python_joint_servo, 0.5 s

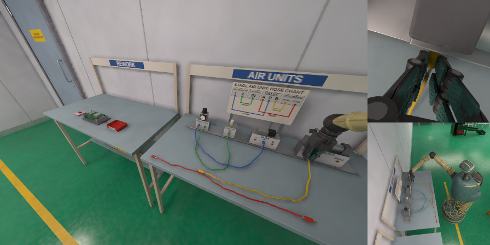R joints 137 38 8 87 -42 -50 16, 800 -522 63, 6 -1 -100, -18 -98 0, 14. Torso joints 580. Base. Camera 136 24 599, 81 24 -54, 28 -96 0
arm.servo_j([2.386, 0.656, 0.138, 1.522, -0.740, -0.880, 0.286])
arm.gripper.move(0.014)
torso.move(0.580)
base.move(0.000, 0.000, 0.000)

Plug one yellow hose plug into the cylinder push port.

arm.servo_j([2.367, 0.650, 0.150, 1.489, -0.733, -0.881, 0.276])
arm.gripper.move(0.000)
